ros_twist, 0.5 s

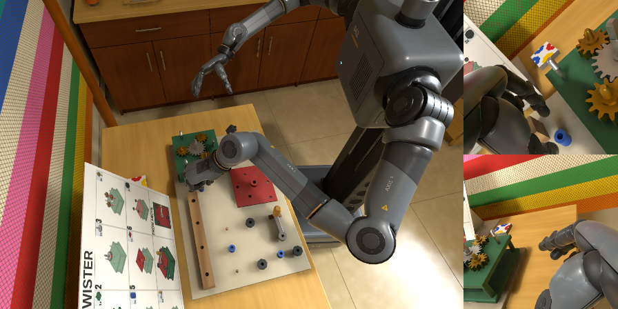R 526 -115 116, -9 80 -60, 100 9 -3, 96, tips 17 -13 122, 29 106 123, 6 107 125, -18 107 121. L 569 215 68, 0 0 -100, -100 -8 0, 18, tips 16 -23 124, 26 -70 125, 6 -44 75, -13 -40 67. Base. Camera 508 615 827, -4 -55 -84, -100 4 2

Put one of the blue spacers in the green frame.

right_twist: {linear: {x: 0.000, y: 0.000, z: 0.000}, angular: {x: 0.00, y: 0.00, z: 0.00}}
right_gripper: {position: 0.096}
right_thumb: {thumb_x: 0.000, thumb_y: 0.000, thumb_z: 0.000}
right_index: {index_x: 0.000, index_y: 0.000, index_z: 0.000}
right_middle: {middle_x: 0.000, middle_y: 0.000, middle_z: 0.000}
right_ring: {ring_x: 0.000, ring_y: 0.000, ring_z: 0.000}
left_twist: {linear: {x: 0.000, y: 0.000, z: -0.033}, angular: {x: 0.00, y: 0.00, z: 0.00}}
left_gripper: {position: 0.018}
left_thumb: {thumb_x: 0.000, thumb_y: 0.000, thumb_z: 0.000}
left_index: {index_x: 0.000, index_y: 0.000, index_z: 0.000}
left_middle: {middle_x: 0.000, middle_y: 0.000, middle_z: 0.000}
left_ring: {ring_x: 0.000, ring_y: 0.000, ring_z: 0.000}
cmd_vel: {linear: {x: 0.000, y: 0.000}, angular: {z: 0.000}}
